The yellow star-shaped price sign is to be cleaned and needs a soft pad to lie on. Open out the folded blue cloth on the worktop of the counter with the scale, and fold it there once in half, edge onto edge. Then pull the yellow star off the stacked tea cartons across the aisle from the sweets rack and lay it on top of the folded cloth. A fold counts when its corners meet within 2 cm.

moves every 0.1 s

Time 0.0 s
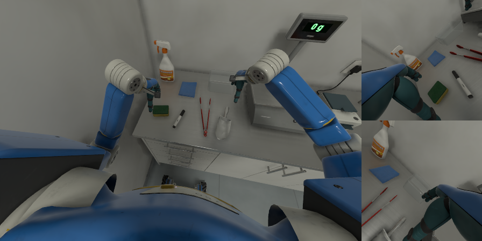C558 R564602357500600500516500599096t515488623i521606624m504606625e614583275 L470602344500600500484500401096t515512623i521394624m504394625e424616286 E510557

R500499499t500501500i500499500m500499500 L500499499t500499500i500501500m500501500
R499499500501499500500t500512501i500488501m500488500 L503500503t500489501i500512501m500512500
R498500501503496501500t500512501i500486501 L508501509t500488501i500514501
R496502503505493502500t500514501i500487500m500488500 L515503518501500500500t500486501i500513500m500512500
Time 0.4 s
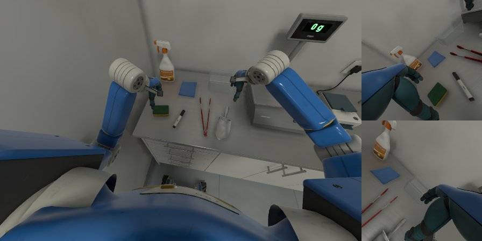C558 R563603358499600503512497599080t515499624i521593625m504595625e614584274 L472603347500600500484500401081t515501624i521407625m504405625e425616287 E510557

R495504505507490502500t500512500i500488500m500488500 L522506527t500487500i500512500m500512500
R495506507508487502500t500512500i500488500m500488500 L528508533t500488500i500512500m500512500
R494506508509486503500t500512500i500488500m500488500 L531508537501500499500t500488500i500512500m500512500
R494506508510486504500t500511500i500489500m500488500 L531509538502500499500t500489500i500512500m500512500
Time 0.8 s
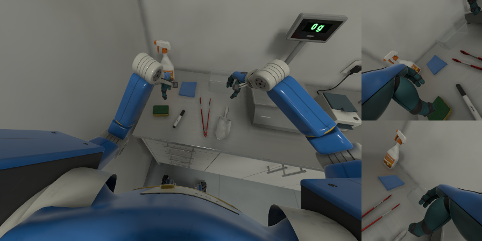C558 R561606362494599514494486599051t515514625i521578625m504581625e615587270 L484607361500600500484500401051t515486625i521422625m504419625e432613294 E510557

R493507508510486504500t500509500i500495500m500490500 L531512537t500490500i500512500m500512500
R493507508510485503500t500502500i500496500m500495500 L529514534t500491500i500505500m500512500
R493506508510485503500t500503500m500497500 L526516532502501500500t500492500i500505500m500505500
R493507508510485503500i500497500 L523519529t500497500i500503500m500504500
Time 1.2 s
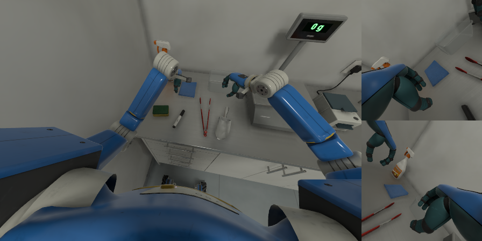C558 R557609366485595526474471592038t515519625i521573625m504573625e616590265 L496614376500600502483502401030t515476625i521431625m504431625e440610301 E510557

R492507508510486503500t501512498i500492499m500495499 L522521527502500499500i500501500m500501500
R492507508510486503500t500504499i500497499m500498499 L521523526t500493498i500505499m500504499
R493506508509485504500t500499500i500502500m500501500 L521524526t500498500i500501500m500501500e514491510
R494506508509485504500 L521524526t500492498i500506499m500503499e509486514
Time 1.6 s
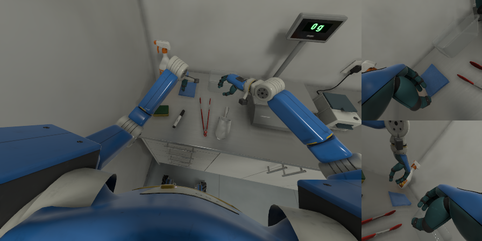C558 R554612370473590534457458579032t515524624i521570625m504571625e617590263 L505624388500600502483502401023t515472624i521434625m504434625e447606305 E510557

R493506508510486503500 L520524525t500501500i500499500m500499500e509483516
R493506508510486503500 L519524525e510481516
R493506509509487503500 L519524524t500504501e515480516
R494504507507489502500t500499500 L516520521502500499500t500502501e514481515
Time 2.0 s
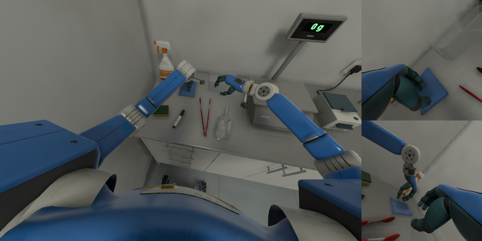C558 R551615375462584539445446563035t515522624i521572625m504572625e615591265 L514635399500600503483503401025t515473624i521434625m504433625e452598312 E510557

R495503504505492501500 L512514516e513484511
R497500501504495501500 L506507509
R497499499
hold
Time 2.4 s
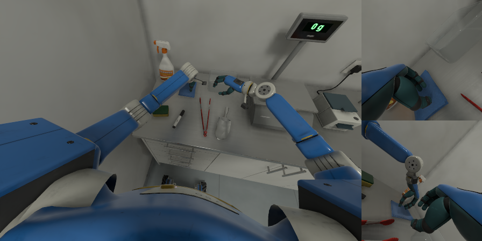C558 R550616375459582540442442557036t515521624i521572625m504572625e611594266 L517639402500600504483504401025t515473624i521434625m504433625e455594314 E510557

hold
R499498499
hold
hold
R498497498 L498497499
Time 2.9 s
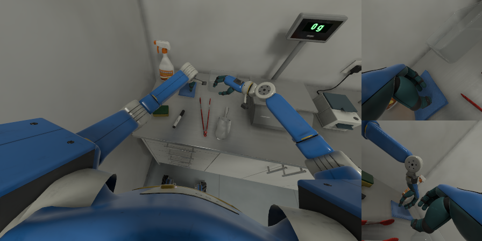C558 R550616375459582540442442557036t515521624i521572625m504572625e612594266 L517639402501600504483504401025t515473624i521434625m504433625e455594314 E510557

hold
hold
R499498499
hold
L499501499
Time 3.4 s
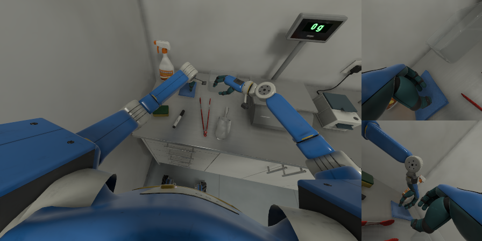C558 R550616375459582540442442557036t515521624i521572625m504572625e612594266 L517638403501600504483504402025t515473624i521434625m504433625e455595314 E510557

L499507498
L499513497
L499516497
L499516498
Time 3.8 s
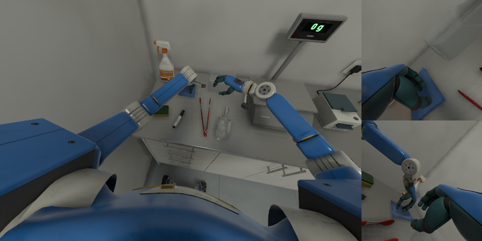C558 R550616375459582540442442557036t515521624i521572625m504572625e612594266 L517644402501600504483504401025t515473624i521434625m504433625e456596313 E510557

L499512499
L499508499
L499506499
L498506498
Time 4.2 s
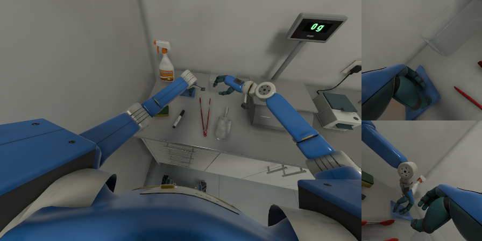C558 R550616375459582540442442557036t515521624i521572625m504572625e612594266 L517648402501600504483504402025t515473624i521434625m504433625e457597312 E510557

hold
hold
hold
Lt500500501m500501500
Lt500496500i500504500m500504500
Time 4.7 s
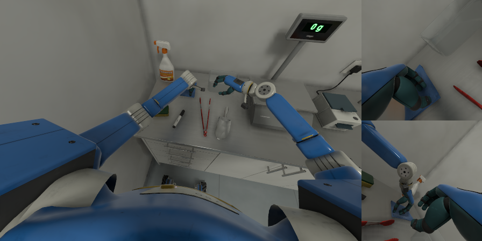C558 R550616375459582540442442557036t515521624i521572625m504572625e612594266 L517648402501600504483504402024t515472624i521434625m504433625e457597313 E510557

hold
Lt500495500i500504500m500504500
Lt500496500i500504500m500504500
Lt500496500i500504500m500504500
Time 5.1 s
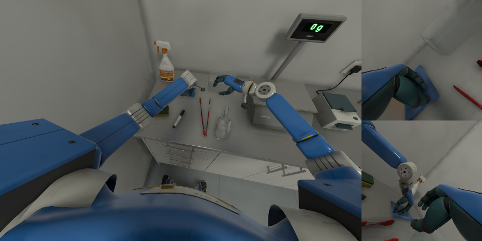C558 R550616376459582540442442557036t515521624i521572625m504572625e612594267 L517648402501600504483504402015t514468624i521438625m504438625e457597313 E510557

Lt501496500i500504500m500505500
Lt501496500i500504500m500505500
Lt501496500i500505500m500505500
Lt501495500i500505500m500505500
